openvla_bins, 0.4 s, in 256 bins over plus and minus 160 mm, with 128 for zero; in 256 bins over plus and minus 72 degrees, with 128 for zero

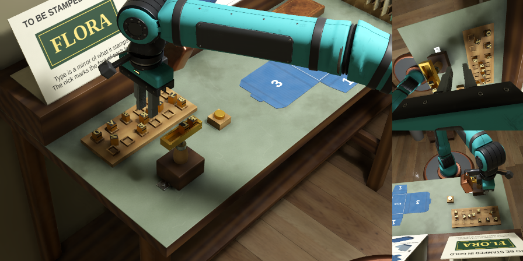R -101 -48 1347, -3 72 69, -72 -50 49, 25. Base. Camera 1059, 3 -72 -69

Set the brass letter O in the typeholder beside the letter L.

69 134 163 128 128 128 57 128 128 128
